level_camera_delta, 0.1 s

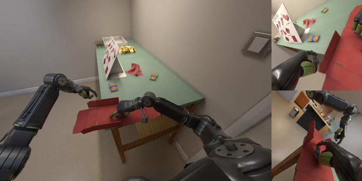R -90 517 355, -29 94 16, -96 -28 -6, 0, tips 33 78 95, 29 110 121, 5 41 64, -10 37 59, -22 37 54. L -304 453 421, -5 99 -9, -38 -11 -92, 0, tips 32 -78 94, 29 -110 121, 5 -40 64, -9 -37 58, -22 -37 55. Base. Camera 1371, 0 66 75, 100 0 0

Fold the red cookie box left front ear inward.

R501506501500501497500t501500501i498492503m500500500r500500500l500500500 L479499493494515502500t500500500i500500500m500500500r500500501l501500501 B500500500
